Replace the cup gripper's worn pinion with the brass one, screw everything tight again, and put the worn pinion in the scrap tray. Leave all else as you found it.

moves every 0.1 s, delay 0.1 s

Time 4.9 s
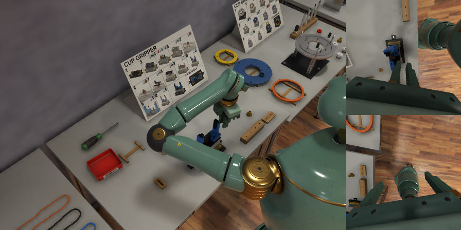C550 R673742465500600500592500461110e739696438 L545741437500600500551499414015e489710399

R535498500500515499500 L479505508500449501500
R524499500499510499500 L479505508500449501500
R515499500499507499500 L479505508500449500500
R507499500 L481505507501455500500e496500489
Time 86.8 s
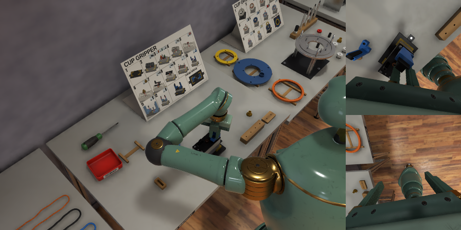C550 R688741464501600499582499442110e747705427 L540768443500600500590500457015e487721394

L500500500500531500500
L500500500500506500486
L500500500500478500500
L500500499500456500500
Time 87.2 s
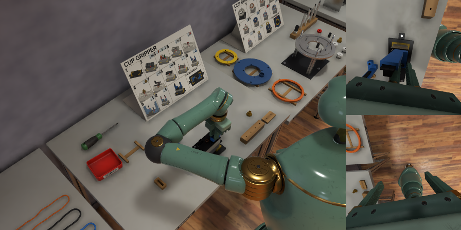C550 R688741464501600499582499442110e747705427 L540768443499600500563500422009e487719394

L500499499500448500500
L500499499500446500500
L500500500500446500500
L500500500500450500500
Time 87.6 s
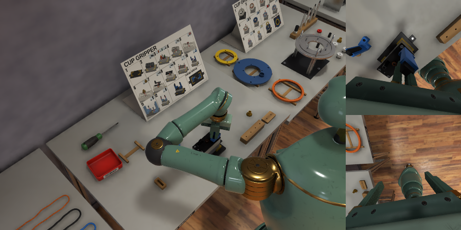C550 R688741464501600499582499442110e747705427 L540768443500600500599500485008e487723394

L500499500500470500500
L500498500500494500514
L500498499500522500507
L500499499501544500500
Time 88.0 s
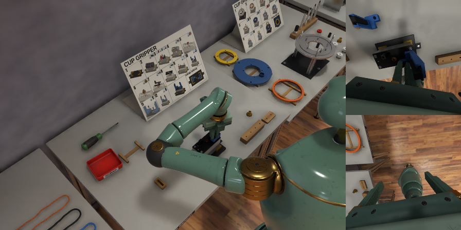C550 R688741464501600499582499442110e747705427 L541768443500600499595500531012e488725395

L500500500501553500500
L500500500500554500500
L500500499500553500500
L500501499500550500500
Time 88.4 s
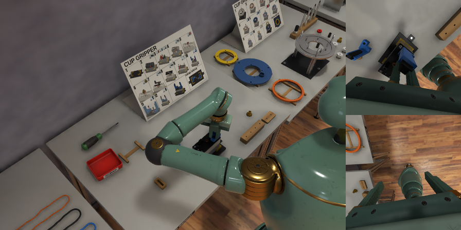C550 R688741464501600499582499442110e747705427 L540768443500600500591500458015e487721394

L500500500500531500500
L500499500500506500485
L500500499500478500500e501508500
L501500499500456500500
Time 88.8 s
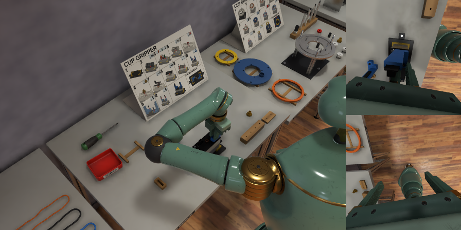C550 R688741464501600499582499442110e747705427 L540768443500600500562500422008e487718394

L500500500500447500500
L500500500500446500500
L500501500500446500500
L500501500500450500500
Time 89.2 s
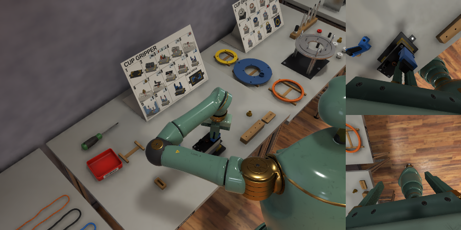C550 R688741464501600499582499442110e747705427 L540768443500600500599500485008e488723394

L500500500500469500500
L500499500500494500515
L500499500500522500508
L500500500500544500500
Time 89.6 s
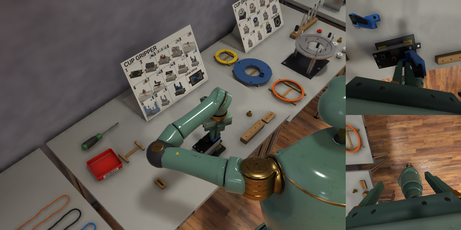C550 R688741464501600499582499442110e747705427 L541768443500600500595500531015e488726395

L500500500501553500500
L500500499501553500500
L500501499500553500500
L500500500500550500500
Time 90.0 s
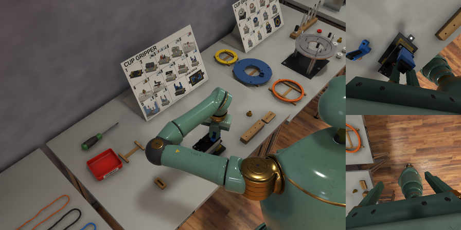C550 R688741464501600499582499442110e747705427 L540768443500600500591500458016e487721394

L500500500500531500500
L500500499500506500485
L500500499500478500500
L500499499500456500500
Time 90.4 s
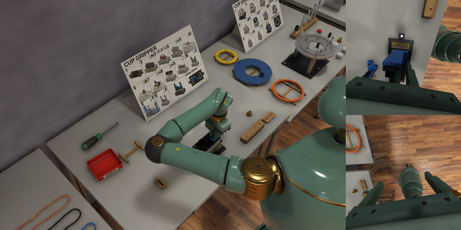C550 R688741464501600499582499442110e747705427 L540768443500600500563500422008e487719394

L500499500500448500500
L500500500500447500500
L500500500500446500500
L500499500500449500500
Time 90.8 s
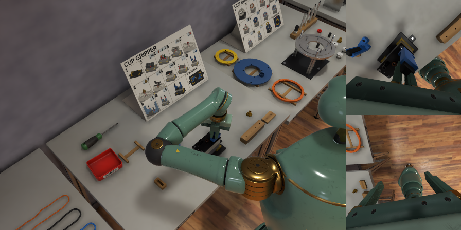C550 R688741464501600499582499442110e747705427 L540768443500600500599500484008e487723394

L500499500500469500500
L500500500500490500500
hold
hold
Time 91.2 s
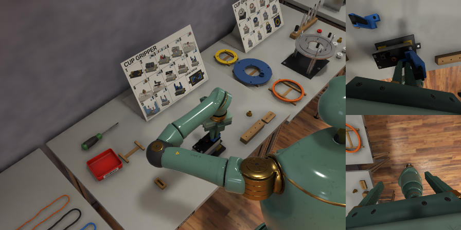C550 R688741464501600499582499442110e747705427 L541768443500600500595500532008e488725394

L500499499500523500514
L500498499500546500507e499493500
L500498500501553500500
L500500500501554500500
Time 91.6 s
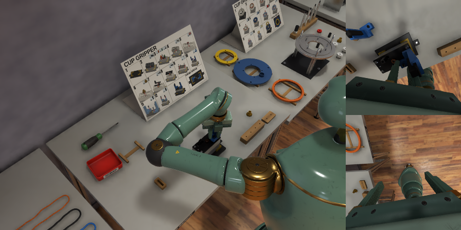C550 R688741464501600499582499442110e747705427 L540768443500600499600500498022e488724395

L500500500500553500500
L500500499500550500500
L500500499500531500500
L500500499500506500485
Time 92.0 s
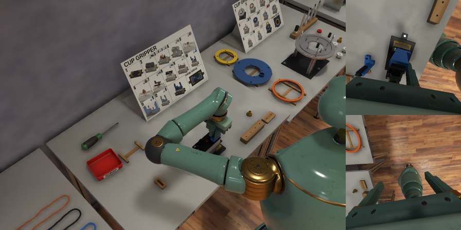C550 R688741464501600499582499442110e747705427 L540768443500600500568500426015e487719394

L501499500500478500500
L501500500500456500500
L500500500500447500500
L500500500500446500500
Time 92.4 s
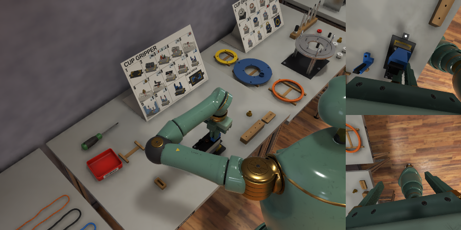C550 R688741464501600499582499442110e747705427 L540768443500600500584500447008e487721395

L500500500500447500500
L499499499500451500500
L499499499500469500500
L500498500500494500515
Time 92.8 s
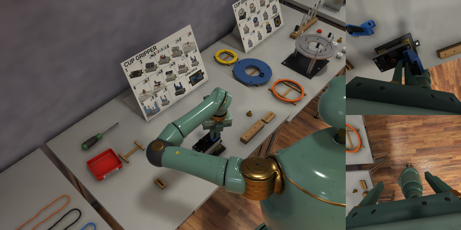C550 R688741464501600499582499442110e747705427 L541768443500600499597500524008e488725394

L500498500500521500507
L500499500501544500500
L500500499501553500500
L500500499500554500500
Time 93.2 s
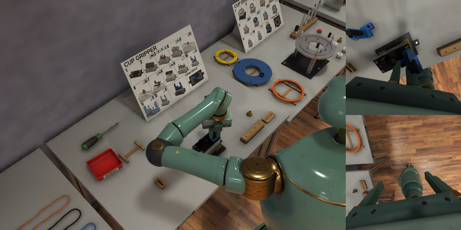C550 R688741464501600499582499442110e747705427 L540768443500600500600500498015e488723394

L500500500500553500500
L500500500500550500500
L500500499500530500500
L501500499500506500485
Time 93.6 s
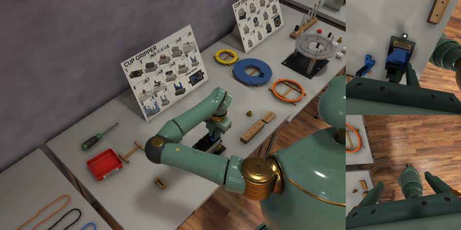C550 R688741464501600499582499442110e747705427 L540768443500600500567500426015e487719394

L500500500500478500500
L500499500500456500500
L500499499500448500500
L500500499500446500500
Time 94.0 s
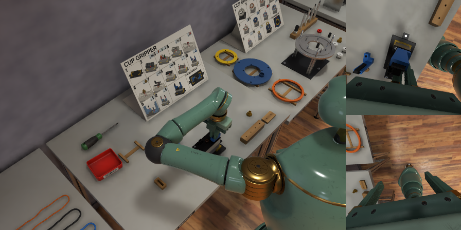C550 R688741464501600499582499442110e747705427 L540768443500600500584500446008e487720394

L500500499500445500500e502514500
L500500500500449500500
L500499500500469500500
L500498500500493501514
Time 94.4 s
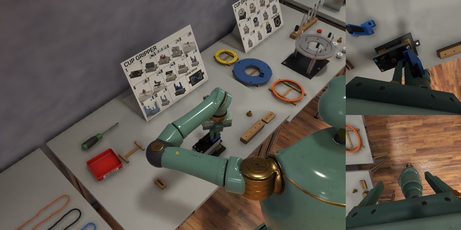C550 R688741464501600499582499442110e747705427 L541768443500600500597500524008e488725394

L500498500500522501507
L500499500500544500500
L500500499500552500500
L500500499500554500500
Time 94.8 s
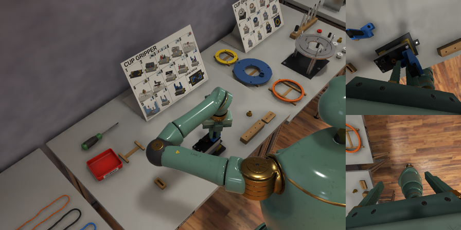C550 R688741464501600499582499442110e747705427 L540768443499600500600501499015e488723395

L501501499500554499500
L501501500500550499500
L500500500500530500500
L500499500500507500485
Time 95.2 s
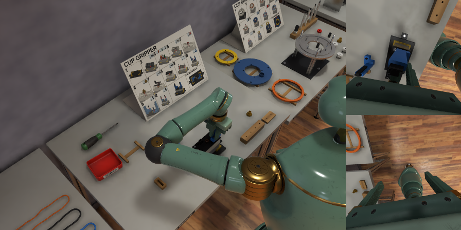C550 R688741464501600499582499442110e747705427 L540768443500600500568500427015e487719394

L500500500500479500500
L500500500500456500500
L500500500500447500500
L500500500500445500500
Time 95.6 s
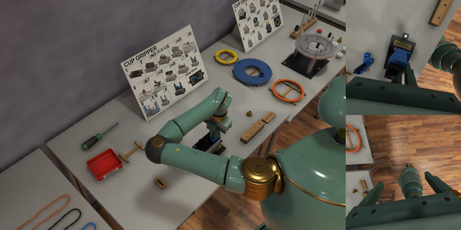C550 R688741464501600499582499442110e747705427 L540768443500600500584500446008e487720395

L500500499500445500500
L500499499500450500500
L500499499500470500500
L500500500500490500500
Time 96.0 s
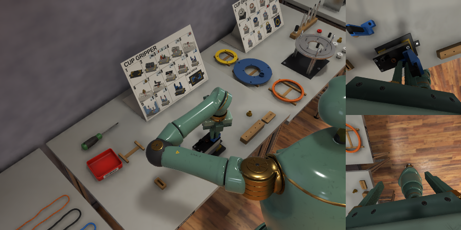C550 R688741464501600499582499442110e747705427 L541768443500600499597500524008e488724394

hold
hold
L500499499500523500514
L500499499500546500507
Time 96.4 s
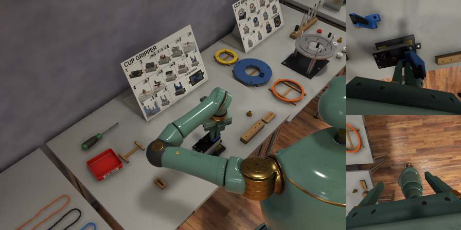C550 R688741464501600499582499442110e747705427 L541768443500600499594500533008e488725395

L500499500501553500500
L500499500501554500500
L500500499500554500500
L500501499500550500500
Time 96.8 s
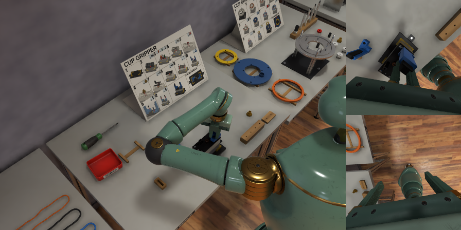C550 R688741464501600499582499442110e747705427 L540768443499600500591501458015e487720394

L500500500500530500500
L500500500500507500485
L500499500500479500500e501508501
L500499499500456500500
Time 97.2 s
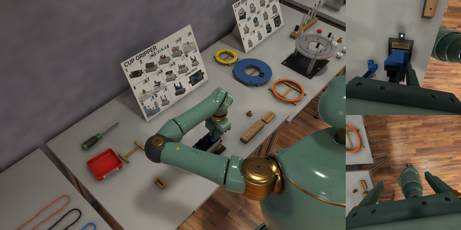C550 R688741464501600499582499442110e747705427 L540768443499600500563501422014e487718394

L500500500500448500500
L500499500500447500500
L500499500500445500500
L500499500500449500500
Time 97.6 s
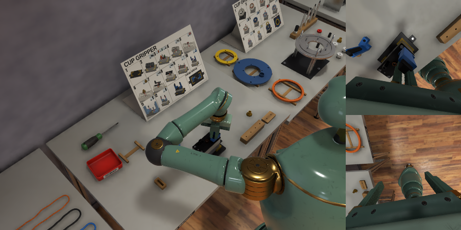C550 R688741464501600499582499442110e747705427 L540768443500600500599500485008e488723395

L500499499500470500500
L500498499501494500514
L500498500500522500507
L500499500500543500500
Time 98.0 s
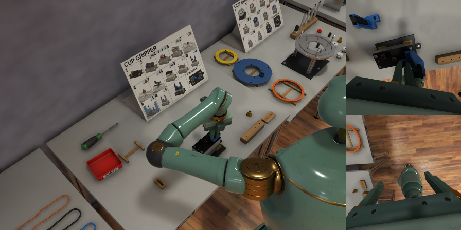C550 R688741464501600499582499442110e747705427 L541768443500600500595500530019e488725394

L501500500500552500500
L500500499500554500500
L500500499500554500500
L500501499500550500500
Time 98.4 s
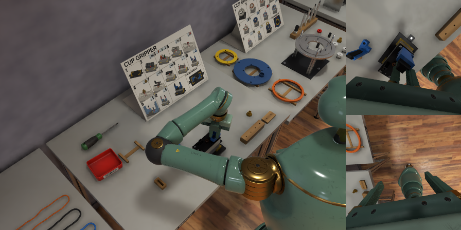C550 R688741464501600499582499442110e747705427 L540768443500600500591500458015e487721395

L500500500500531500500
L500499500500506500485
L501500500500478500500
L501500499500456500500
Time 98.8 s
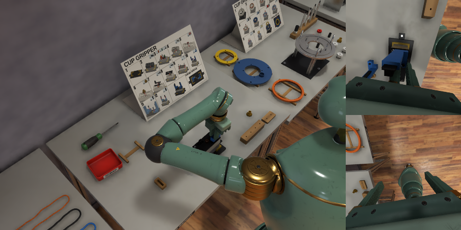C550 R688741464501600499582499442110e747705427 L540768443499600500563500422008e487718394

L500500499500447500500
L500500500500446500500
L500500500500447500500
L500500500500450500500
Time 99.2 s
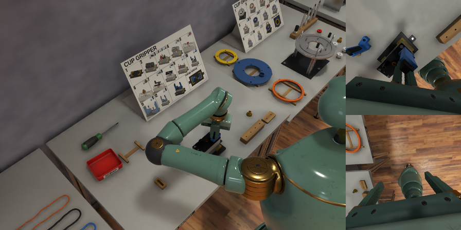C550 R688741464501600499582499442110e747705427 L541768443500600499599500485008e487722395

L500500500500469500500
L500500499500490500500
hold
hold
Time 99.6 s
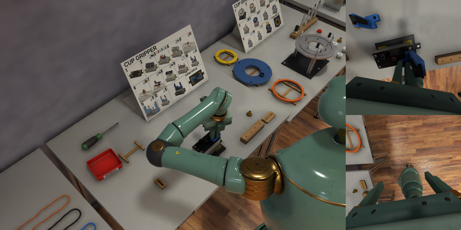C550 R688741464501600499582499442110e747705427 L541768443500600499594500533008e488725395

L500500500500500500514
L500500500500500500507
hold
L500498500
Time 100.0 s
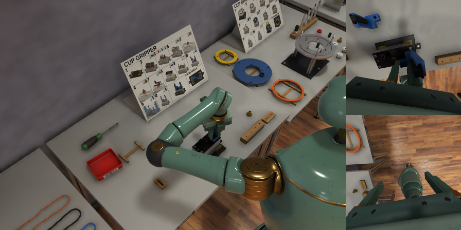C550 R688741464501600499582499442110e747705427 L541768443500600499594500533015e488725395

L500497500
hold
hold
L500499500
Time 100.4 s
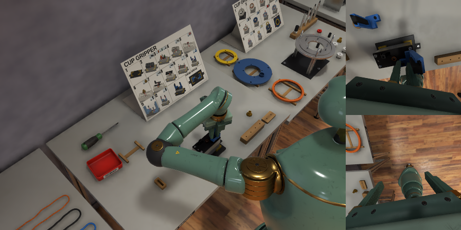C550 R688741464501600499582499442110e747705427 L541767443500600499594500533015e488725395

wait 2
L500499499499516499511
L499499499498533498500
L498499500497543497500
L499499499496548496500
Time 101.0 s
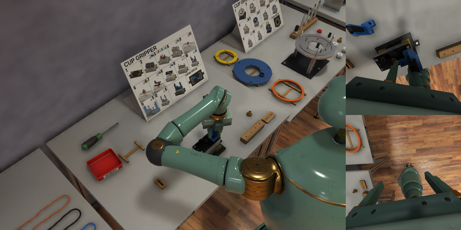C550 R688741464501600499582499442110e747705427 L540767443501600498600499508026e488723395

L499499499497549495500
L499500499498547495500
L499502499498531496500
L500503499499516498500
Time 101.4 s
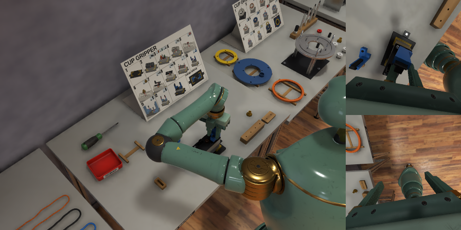C550 R688741464501600499582499442110e747705427 L539767443504600491580492440026e488719396

L500505499
L500507499500501500500
L500505499
L500501499500500500474
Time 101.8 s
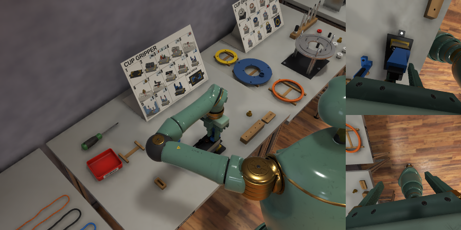C550 R688741464501600499582499442110e747705427 L539769442504599489570490429026e488719396

hold
hold
hold
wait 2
L501500500503500501500
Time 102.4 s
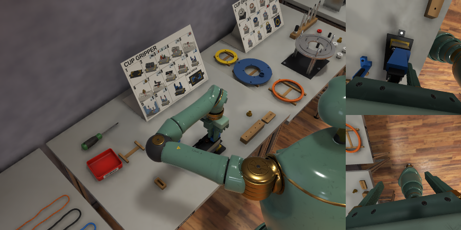C550 R688741464501600499582499442110e747705427 L539770442504599489570489429018e488719396

L501500499505500502500
L501500498506500503500
L501499499507500503500
L501497499505500502500
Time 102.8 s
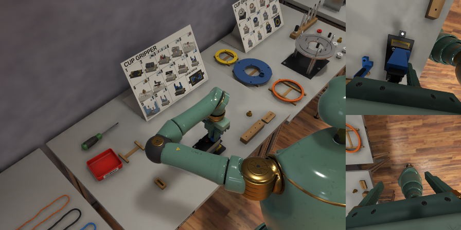C550 R688741464501600499582499442110e747705427 L540770442501600495570496429018e487719395

L500494499
L500493499
L500493500
hold
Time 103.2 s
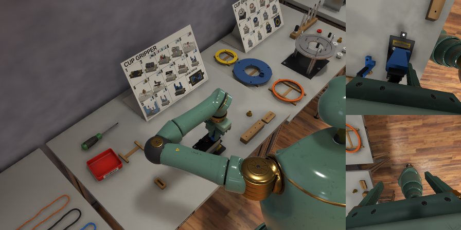C550 R688741464501600499582499442110e747705427 L540768442499600500570500429018e487718394

hold
L500499499
hold
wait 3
L500497500
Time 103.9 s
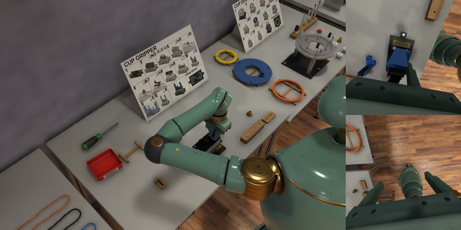C550 R688741464501600499582499442110e747705427 L540767442499600500570500429018e487718394

L500494500
L500493500
L500494500
L500496500
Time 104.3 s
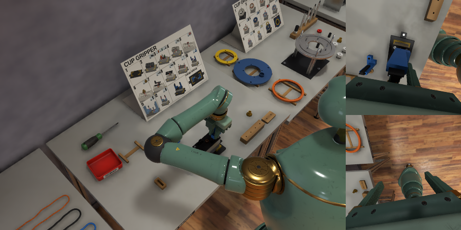C550 R688741464501600499582499442110e747705427 L540765442499600500570500429018e487717394

hold
hold
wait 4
L501496501
L503492503
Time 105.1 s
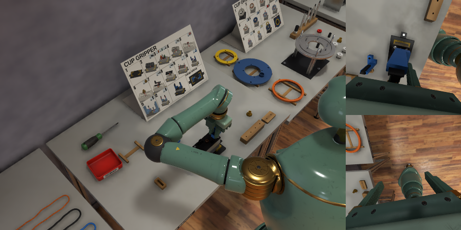C550 R688741464501600499582499442110e747705427 L540764442499600500570500429018e487717394

L508490509
L514491518
L520496527
L525501534
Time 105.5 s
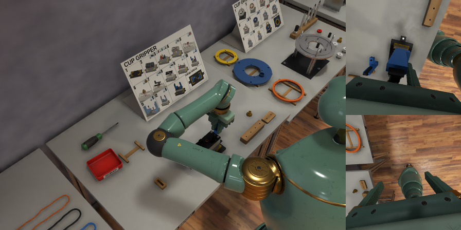C550 R688741464501600499582499442110e747705427 L543761446499600499570500429018e489715400

L527510535e524510535
L525519532
L515529519
L504537507
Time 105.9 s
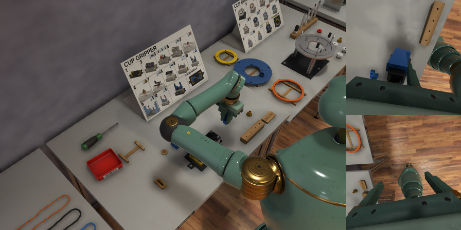C550 R688741464501600499582499442110e747705427 L554765461499600499570500429018e500718415

L499542501
L500542500
L500537500
L500531499
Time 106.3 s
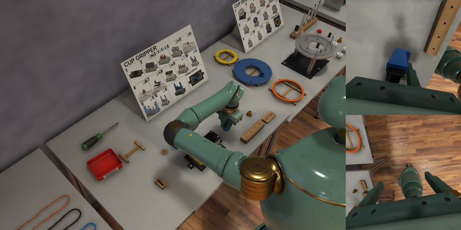C550 R688741464501600499582499442110e747705427 L555783463499600499570500429018e502728416

L500521499
L500512500
L500506500
L500503499
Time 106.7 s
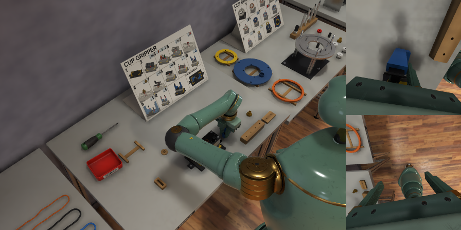C550 R688741464501600499582499442110e747705427 L556793463499600500570500429018e503733415

hold
L499502498500500500515
L499502499500500500510
hold
